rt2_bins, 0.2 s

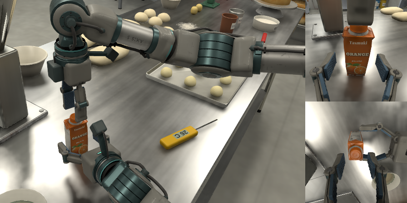R 617 -69 143, 0 0 -100, -87 48 0, 45. L 602 -60 57, 84 -50 -21, -51 -86 0, 77. Camera 292 390 558, 25 -79 -57, -92 -36 11

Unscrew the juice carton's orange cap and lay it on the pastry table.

0 128 128 122 128 127 129 138 136 123 126 128 128 128 54
